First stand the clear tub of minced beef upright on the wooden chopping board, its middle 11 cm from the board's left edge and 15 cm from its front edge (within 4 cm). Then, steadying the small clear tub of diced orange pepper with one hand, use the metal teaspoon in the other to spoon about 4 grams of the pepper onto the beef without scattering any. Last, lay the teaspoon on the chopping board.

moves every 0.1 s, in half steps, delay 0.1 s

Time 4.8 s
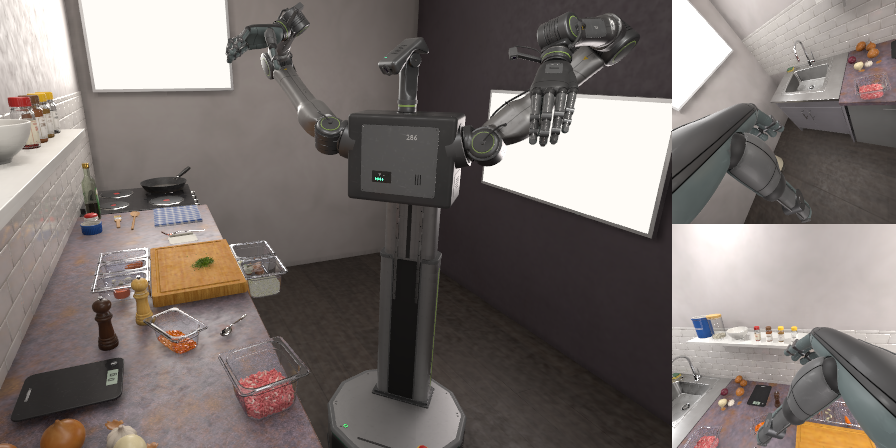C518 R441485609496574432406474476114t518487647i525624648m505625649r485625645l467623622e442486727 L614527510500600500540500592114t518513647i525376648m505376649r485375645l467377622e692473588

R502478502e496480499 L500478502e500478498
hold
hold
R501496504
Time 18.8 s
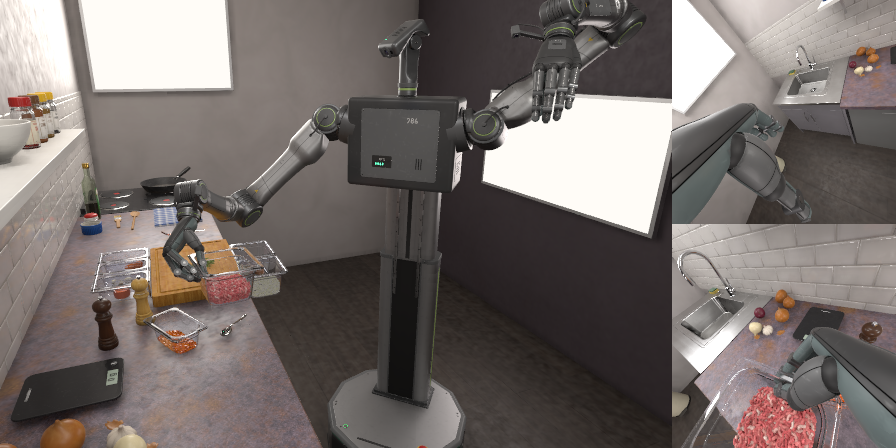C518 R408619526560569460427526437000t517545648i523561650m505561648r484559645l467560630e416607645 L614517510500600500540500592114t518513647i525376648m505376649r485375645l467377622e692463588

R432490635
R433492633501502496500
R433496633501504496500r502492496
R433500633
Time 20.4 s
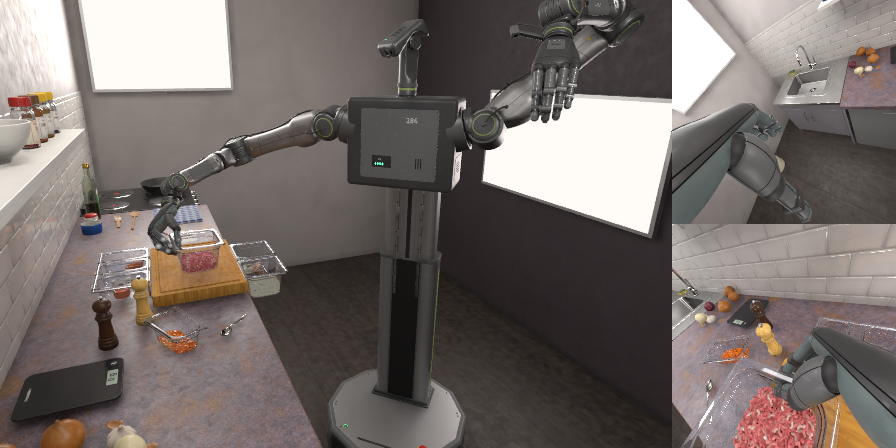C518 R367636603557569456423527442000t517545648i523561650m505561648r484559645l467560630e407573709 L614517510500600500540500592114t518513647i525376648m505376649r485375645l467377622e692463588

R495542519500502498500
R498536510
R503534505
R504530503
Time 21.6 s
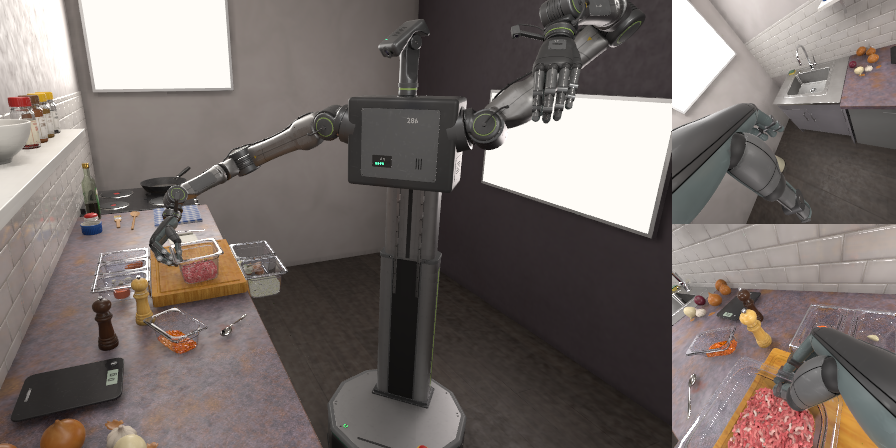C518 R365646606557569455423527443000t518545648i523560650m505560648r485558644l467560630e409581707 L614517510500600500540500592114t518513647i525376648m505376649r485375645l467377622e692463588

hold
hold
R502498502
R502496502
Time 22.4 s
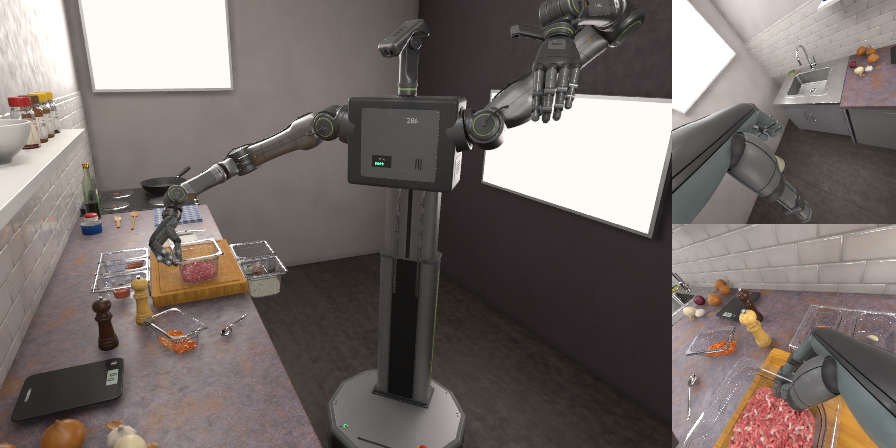C518 R365646606557569455423527443000t518545648i524560650m505560648r485558644l467560630e409580707 L614517510500600500540500592114t518513647i525376648m505376649r485375645l467377622e692463588

Rt500504499i499498499m500499500r500499500
Rt499500500i499501500m500501500r499500500
Rt500500499i499501500r500501500l500501500
Rt500500499i500501500l500502500
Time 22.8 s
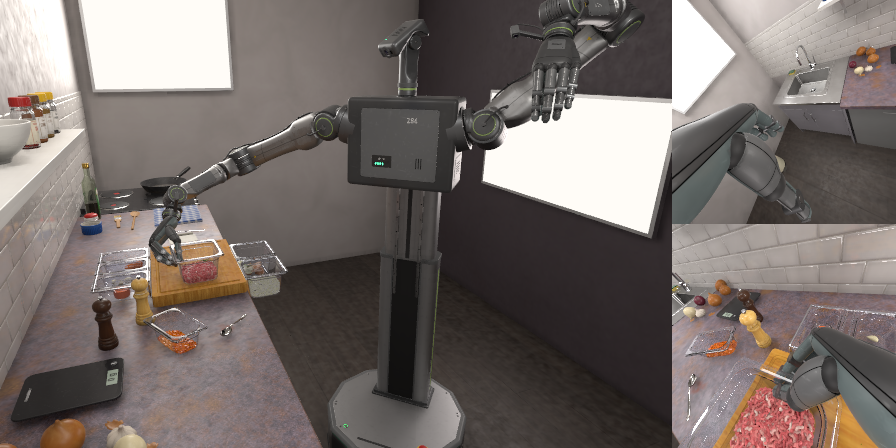C518 R365646606557569455423527443001t518542648i524562650m505561648r484559645l467560630e409580707 L614517510500600500540500592114t518513647i525376648m505376649r485375645l467377622e692463588

Ri499501500m500502500r500502500l500503500
Rt500498500i499505500m500504500r500505500l500505500
Rt500494500i500513501m500509501r500508500l500507500
Rt500491500i501513500m500512501r501511500l500515500
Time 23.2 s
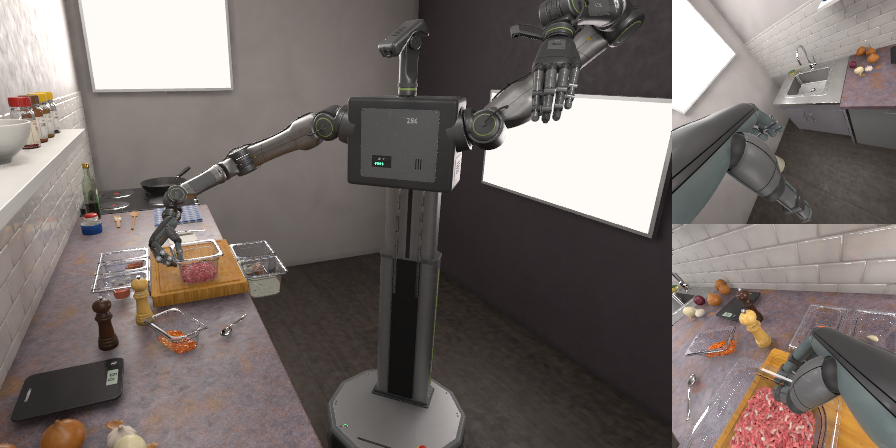C518 R365646606557569455423527443006t518541648i523565650m505564648r484562645l467564630e409580707 L614517510500600500540500592114t518513647i525376648m505376649r485375645l467377622e692463588

Rt500490500i502512500m500513501r501514500l499513500
Rt500490500i501510499m500512500r501510499l500511500
Rt500490500i501510499m500511500r500514500l501511500
Rt500494500r500511500l501511500
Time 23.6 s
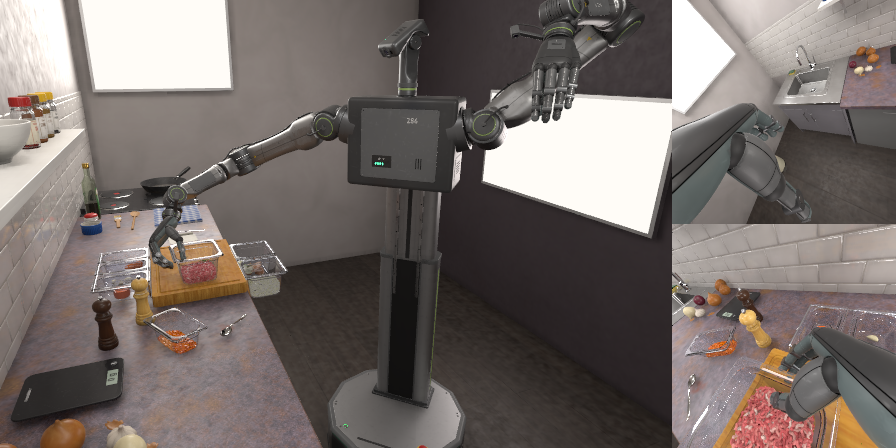C518 R365646606557569455423527443034t518528648i524581649m505580649r485577644l467580630e409580707 L614517510500600500540500592114t518513647i525376648m505376649r485375645l467377622e692463588

Rt500498500
hold
hold
R502492500
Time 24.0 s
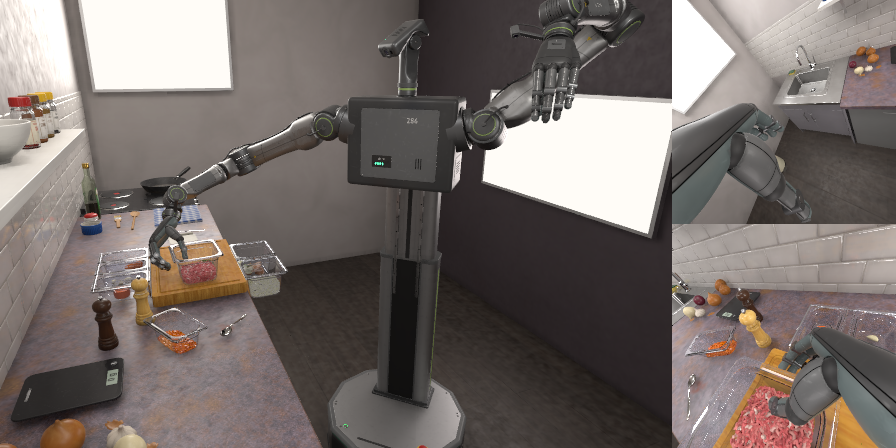C518 R365646606557569455423527443043t518525648i525586649m505586649r485587644l467589630e409580707 L614517510500600500540500592114t518513647i525376648m505376649r485375645l467377622e692463588

R500482498500500502500
R496464499
R491442505
R488422512502500502500
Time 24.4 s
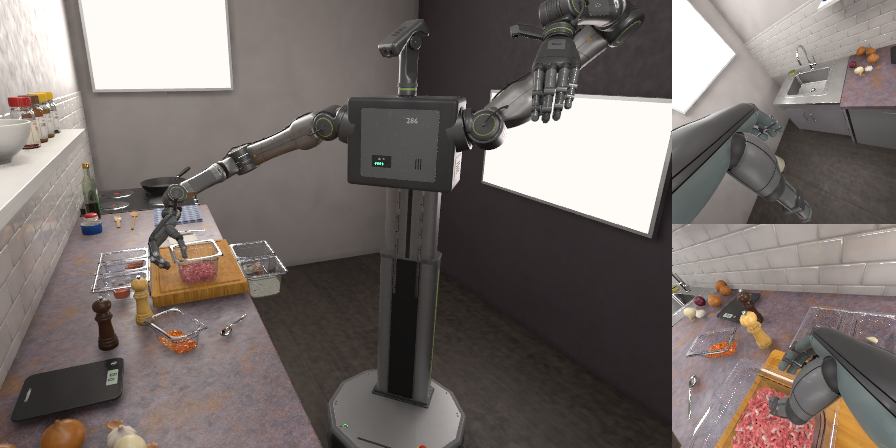C518 R364644606557569455422527443043t518525648i525586649m505586649r485587644l467589630e408577708 L614517510500600500540500592114t518513647i525376648m505376649r485375645l467377622e692463588

R488410522
R490412527
R492424525
R495444519
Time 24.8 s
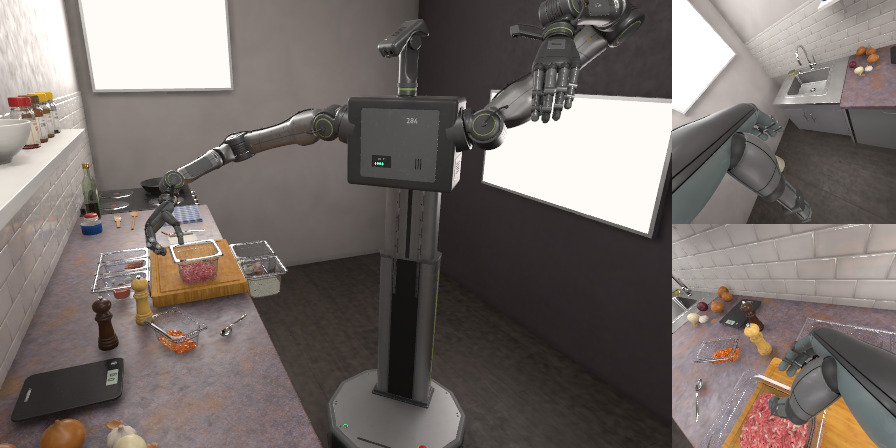C518 R362630609556570456422526443043t518525648i525586649m505586649r485587644l467589630e405561711 L614517510500600500540500592114t518513647i525376648m505376649r485375645l467377622e692463588

hold
R499484504
hold
R502498500
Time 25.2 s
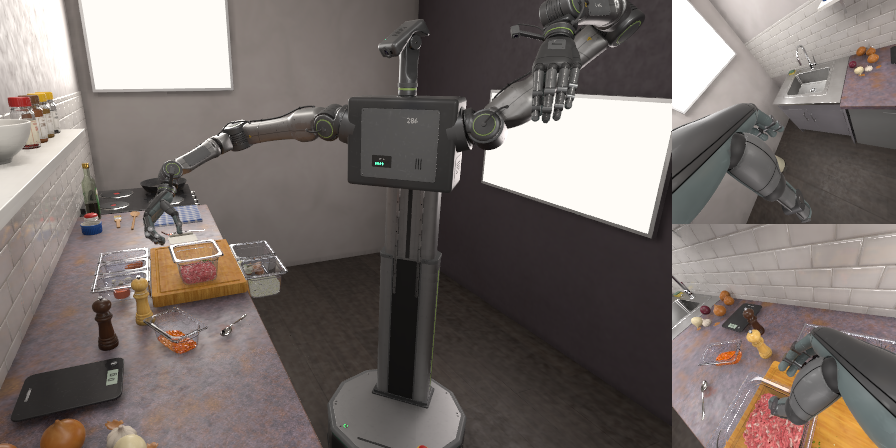C518 R361625611556570456422527443043t518525648i525586649m505586649r485587644l467589630e404556712 L614517510500600500540500592114t518513647i525376648m505376649r485375645l467377622e692463588

hold
hold
hold
hold
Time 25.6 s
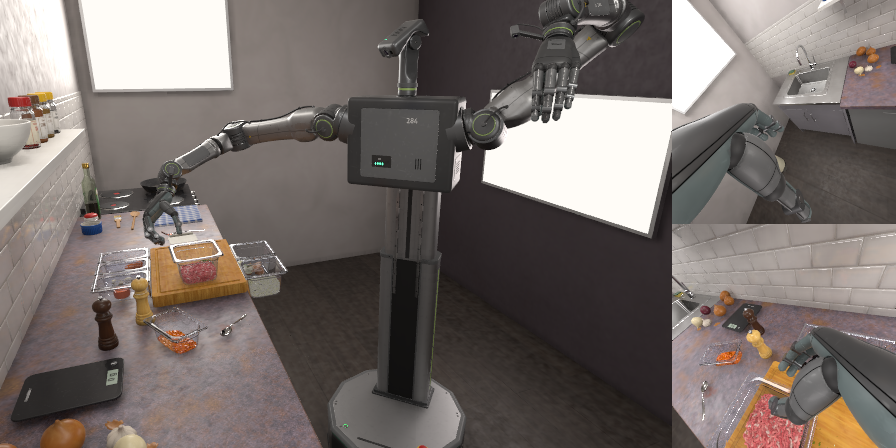C518 R361625611556570456422527443043t518525648i525586649m505586649r485587644l467589630e404556712 L614517510500600500540500592114t518513647i525376648m505376649r485375645l467377622e692463588

hold
hold
hold
R504496503
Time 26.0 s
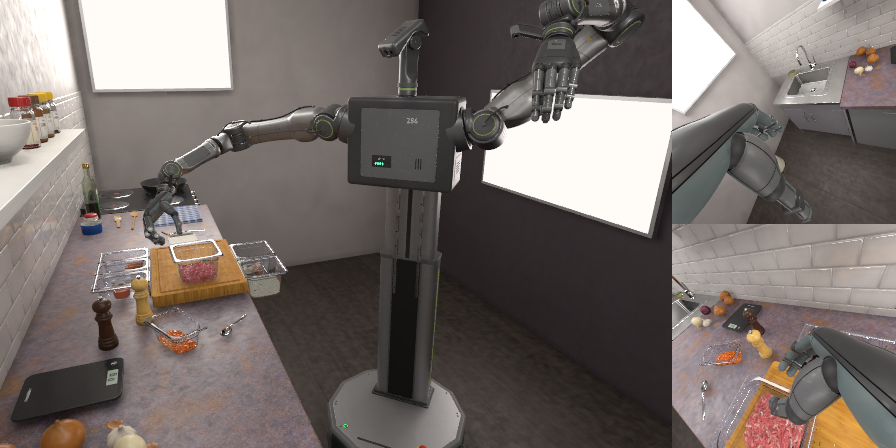C518 R361625611556570456422527443043t518525648i525586649m505586649r485587644l467589630e404556712 L614517510500600500540500592114t518513647i525376648m505376649r485375645l467377622e692463588

hold
hold
hold
hold
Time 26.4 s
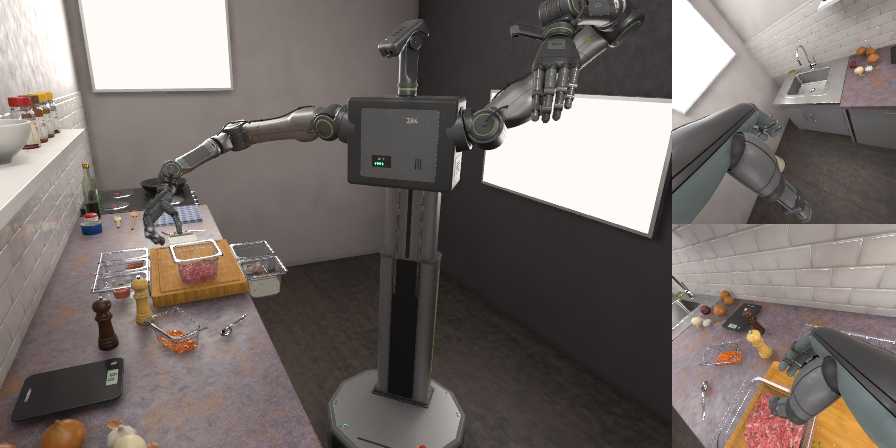C518 R361625611556570456422527443043t518525648i525586649m505586649r485587644l467589630e404556712 L614517510500600500540500592114t518513647i525376648m505376649r485375645l467377622e692463588

hold
hold
hold
hold
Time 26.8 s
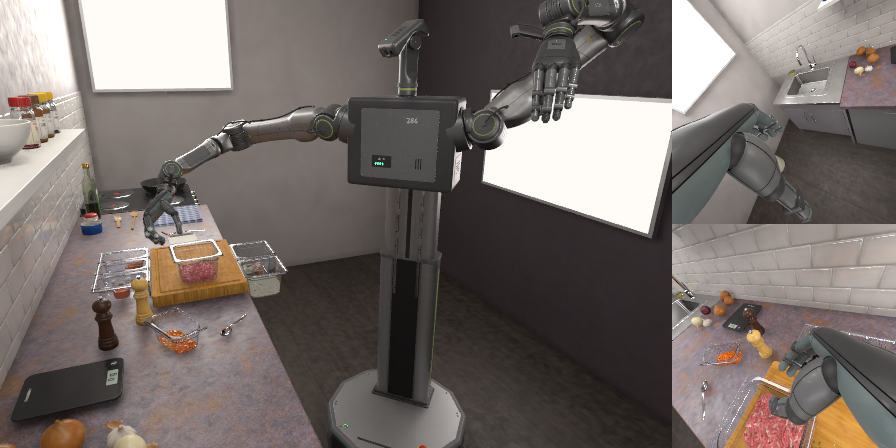C518 R361625611556570456422527443043t518525648i525586649m505586649r485587644l467589630e404556712 L614517510500600500540500592114t518513647i525376648m505376649r485375645l467377622e692463588

hold
hold
hold
hold
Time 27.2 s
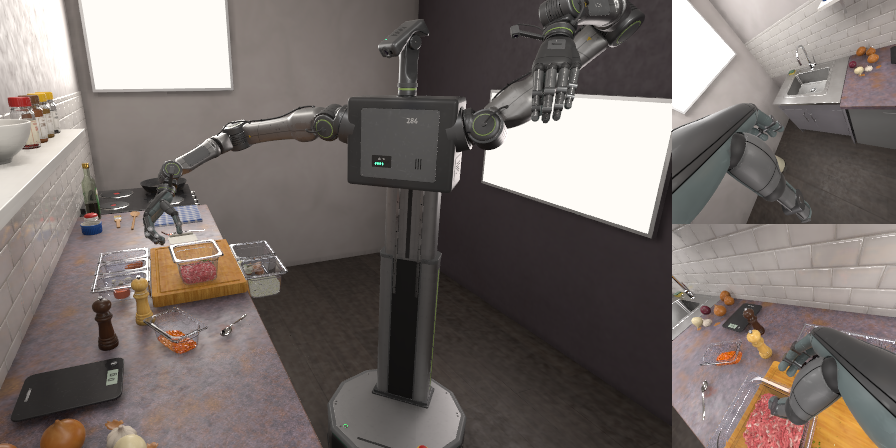C518 R361625611556570456422527443043t518525648i525586649m505586649r485587644l467589630e404556712 L614517510500600500540500592114t518513647i525376648m505376649r485375645l467377622e692463588

hold
hold
hold
hold
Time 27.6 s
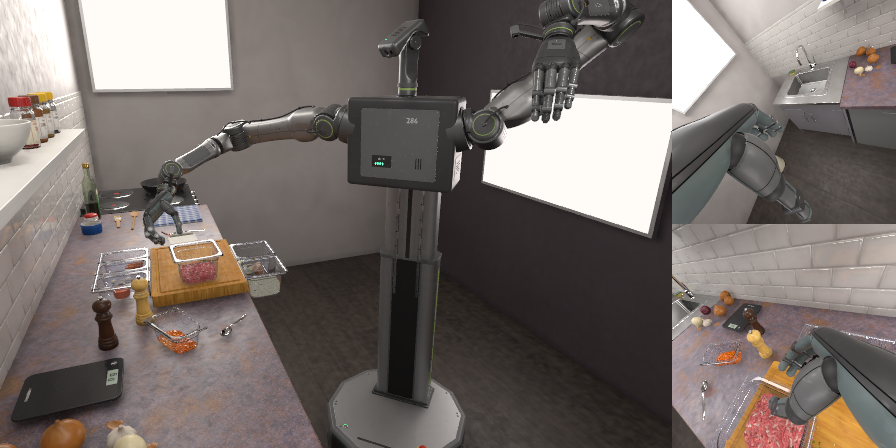C518 R361625611556570456422527443043t518525648i525586649m505586649r485587644l467589630e404556712 L614517510500600500540500592114t518513647i525376648m505376649r485375645l467377622e692463588

hold
hold
hold
hold
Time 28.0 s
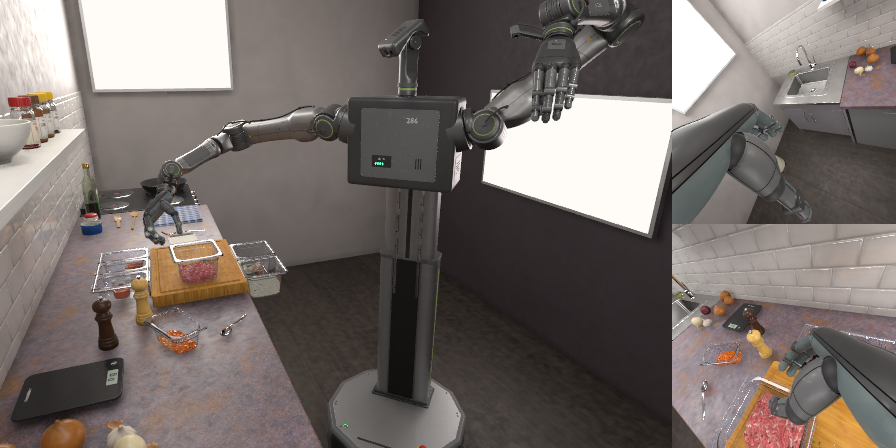C518 R361625611556570456422527443043t518525648i525586649m505586649r485587644l467589630e404556712 L614517510500600500540500592114t518513647i525376648m505376649r485375645l467377622e692463588

hold
hold
hold
hold
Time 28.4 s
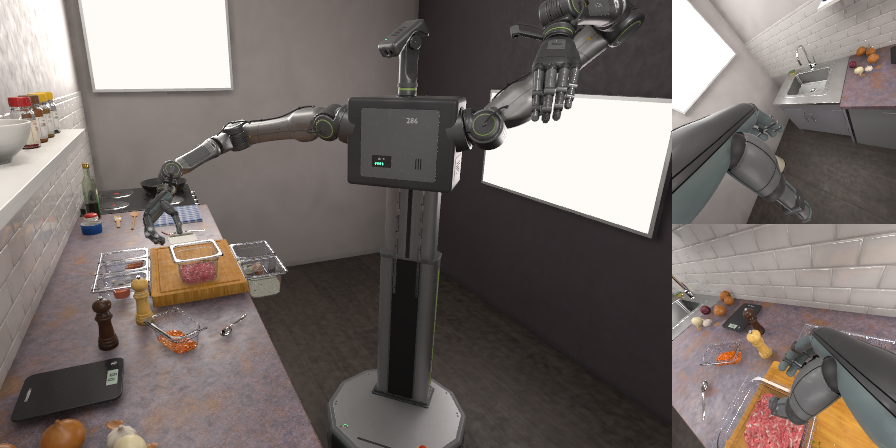C518 R361625611556570456422527443043t518525648i525586649m505586649r485587644l467589630e404556712 L614517510500600500540500592114t518513647i525376648m505376649r485375645l467377622e692463588

hold
hold
hold
hold
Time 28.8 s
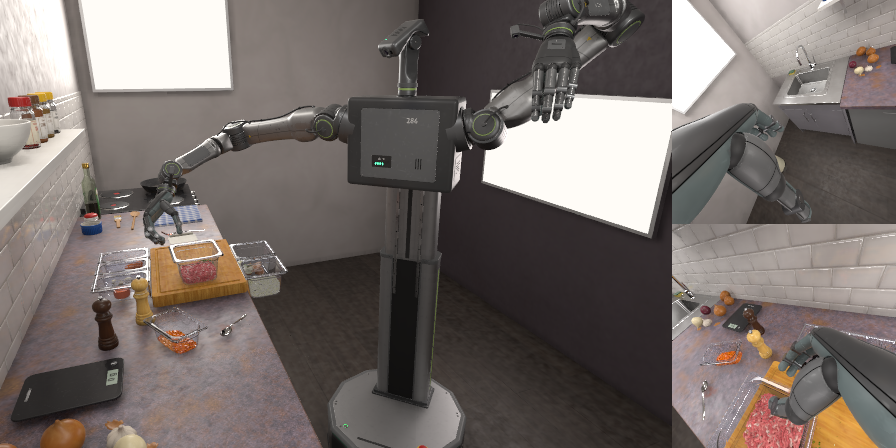C518 R361625611556570456422527443043t518525648i525586649m505586649r485587644l467589630e404556712 L614517510500600500540500592114t518513647i525376648m505376649r485375645l467377622e692463588

hold
hold
hold
hold
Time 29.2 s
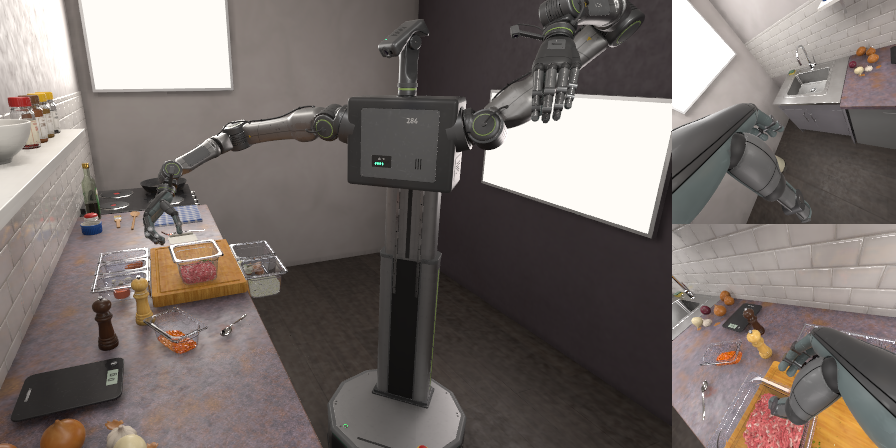C518 R361625611556570456422527443043t518525648i525586649m505586649r485587644l467589630e404556712 L614517510500600500540500592114t518513647i525376648m505376649r485375645l467377622e692463588

hold
hold
hold
hold
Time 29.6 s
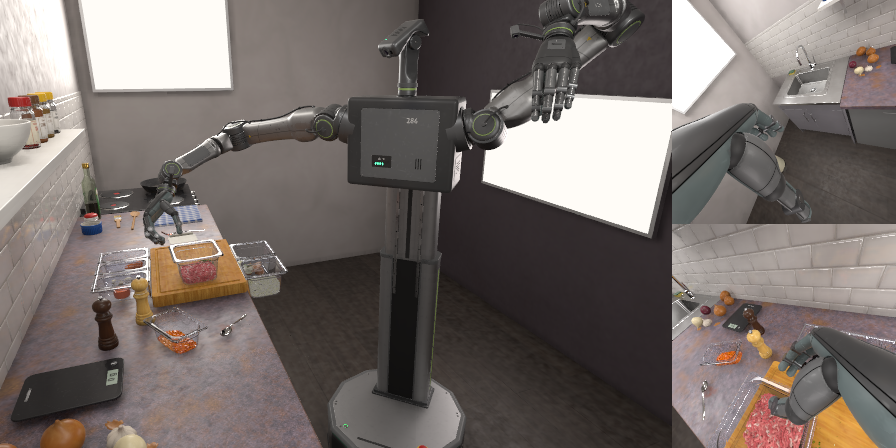C518 R361625611556570456422527443043t518525648i525586649m505586649r485587644l467589630e404556712 L614517510500600500540500592114t518513647i525376648m505376649r485375645l467377622e692463588

hold
hold
hold
hold
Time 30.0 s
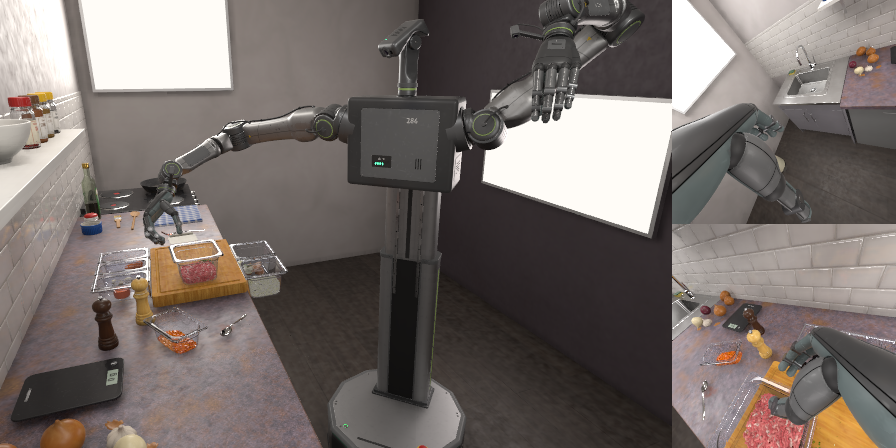C518 R361625611556570456422527443043t518525648i525586649m505586649r485587644l467589630e404556712 L614517510500600500540500592114t518513647i525376648m505376649r485375645l467377622e692463588

hold
hold
hold
hold
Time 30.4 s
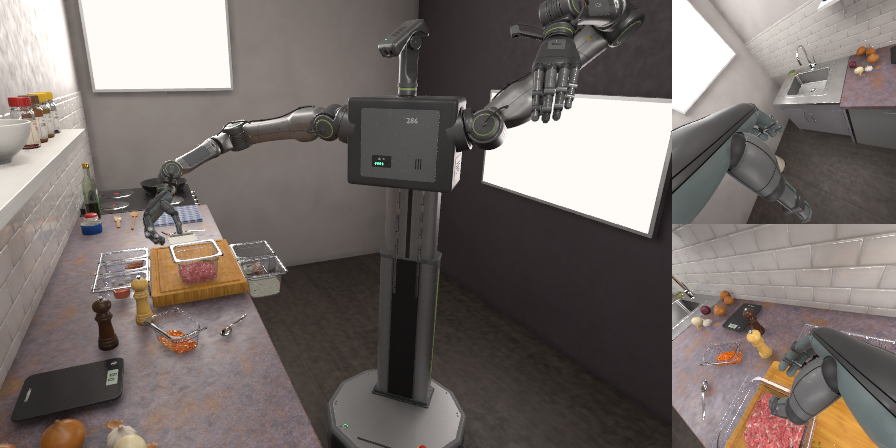C518 R361625611556570456422527443043t518525648i525586649m505586649r485587644l467589630e404556712 L614517510500600500540500592114t518513647i525376648m505376649r485375645l467377622e692463588

hold
hold
hold
hold
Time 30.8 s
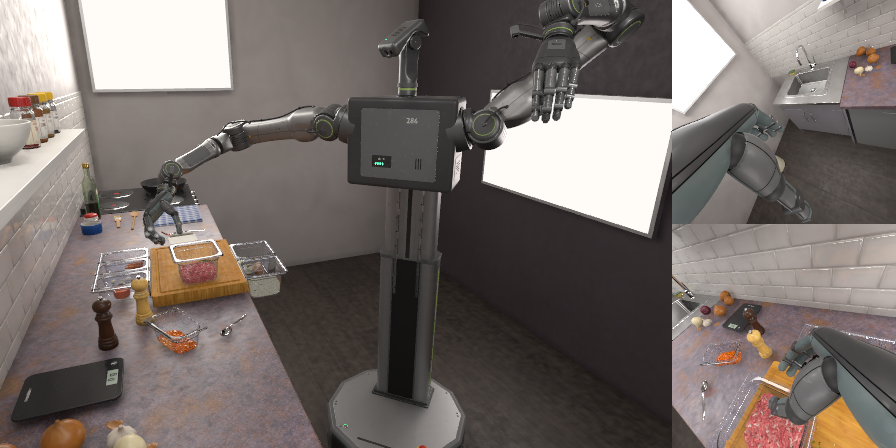C518 R361625611556570456422527443043t518525648i525586649m505586649r485587644l467589630e404556712 L614517510500600500540500592114t518513647i525376648m505376649r485375645l467377622e692463588

hold
hold
hold
hold
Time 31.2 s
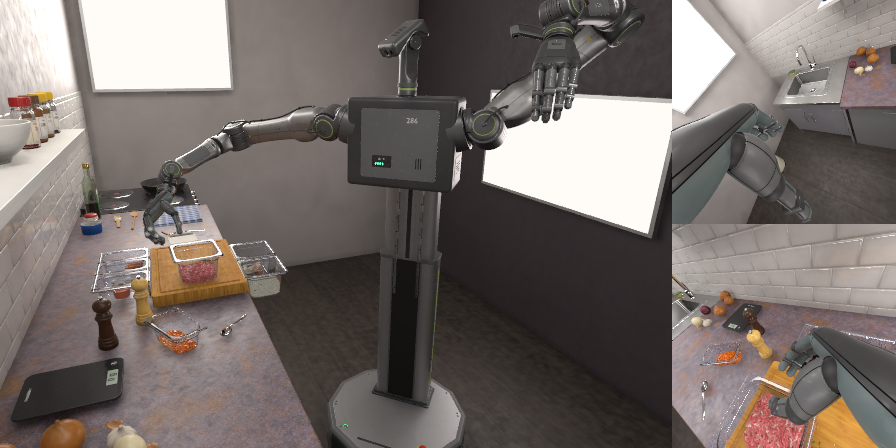C518 R361625611556570456422527443043t518525648i525586649m505586649r485587644l467589630e404556712 L614517510500600500540500592114t518513647i525376648m505376649r485375645l467377622e692463588

hold
hold
hold
hold
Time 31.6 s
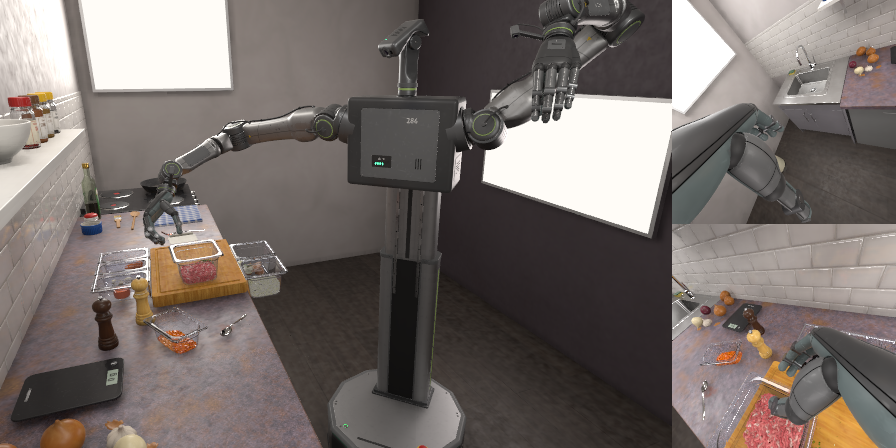C518 R361625611556570456422527443043t518525648i525586649m505586649r485587644l467589630e404556712 L614517510500600500540500592114t518513647i525376648m505376649r485375645l467377622e692463588

hold
hold
hold
hold
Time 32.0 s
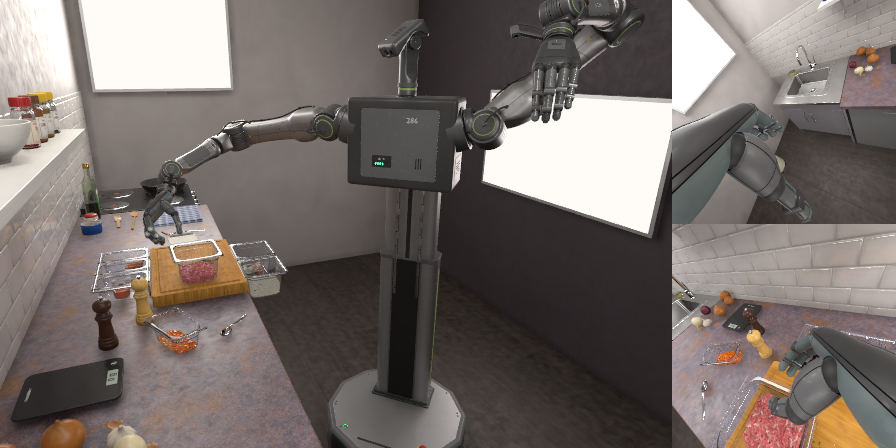C518 R361625611556570456422527443043t518525648i525586649m505586649r485587644l467589630e404556712 L614517510500600500540500592114t518513647i525376648m505376649r485375645l467377622e692463588

hold
hold
hold
hold
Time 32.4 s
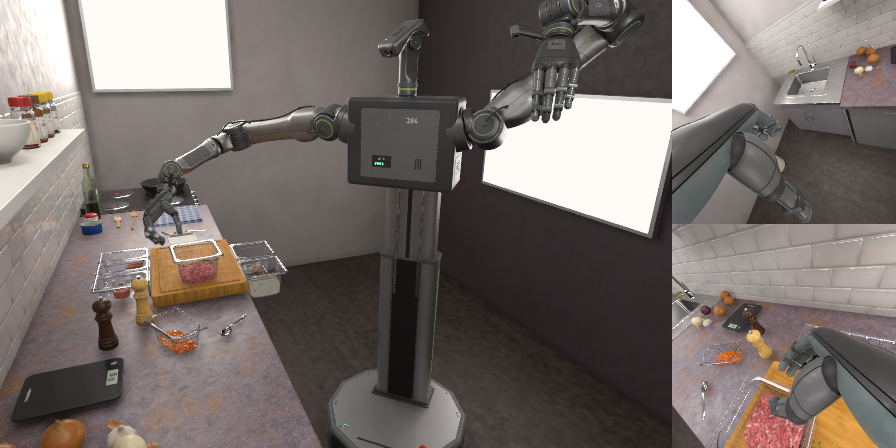C518 R361625611556570456422527443043t518525648i525586649m505586649r485587644l467589630e404556712 L614517510500600500540500592114t518513647i525376648m505376649r485375645l467377622e692463588

hold
hold
hold
hold
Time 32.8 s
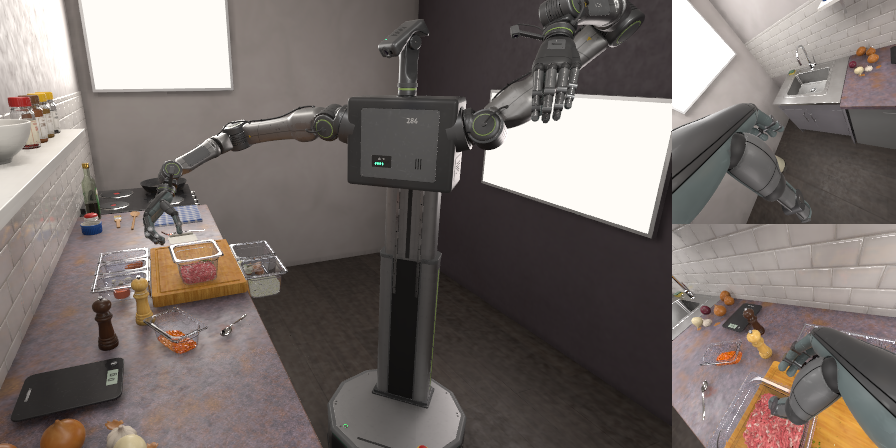C518 R361625611556570456422527443043t518525648i525586649m505586649r485587644l467589630e404556712 L614517510500600500540500592114t518513647i525376648m505376649r485375645l467377622e692463588

hold
hold
hold
hold
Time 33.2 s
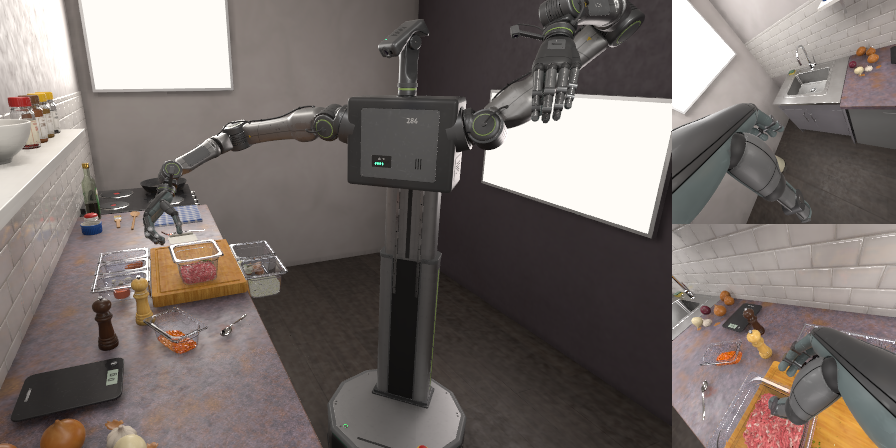C518 R361625611556570456422527443043t518525648i525586649m505586649r485587644l467589630e404556712 L614517510500600500540500592114t518513647i525376648m505376649r485375645l467377622e692463588

hold
hold
hold
hold
